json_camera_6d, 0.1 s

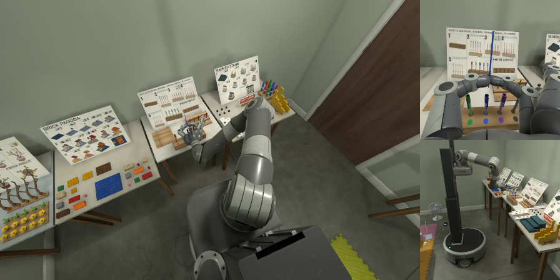R -152 -104 1062, -37 -71 59, 93 -32 19, 0, tips 0 -11 157, 30 112 166, 0 7 160, -30 114 166. Base. Head -20 58. Camera 1828, 0 -53 -85
{"arm": {"position": [-0.152, -0.104, 1.062], "rotation": [-0.056, -0.621, -0.782, 0.927, -0.323, 0.190], "gripper": 0.000, "thumb": [0.000, -0.011, 0.157], "index": [0.030, 0.112, 0.166], "middle": [0.000, 0.007, 0.160], "ring": [-0.030, 0.114, 0.166]}, "base": [0.000, 0.000, 0.000], "head": [-0.347, 1.013]}

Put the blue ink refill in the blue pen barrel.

{"arm": {"position": [-0.151, -0.099, 1.066], "rotation": [-0.023, -0.568, -0.823, 0.957, -0.252, 0.147], "gripper": 0.000, "thumb": [0.000, -0.008, 0.155], "index": [0.030, 0.112, 0.166], "middle": [0.000, 0.005, 0.159], "ring": [-0.030, 0.117, 0.163]}, "base": [0.000, 0.000, -0.001], "head": [-0.347, 1.013]}
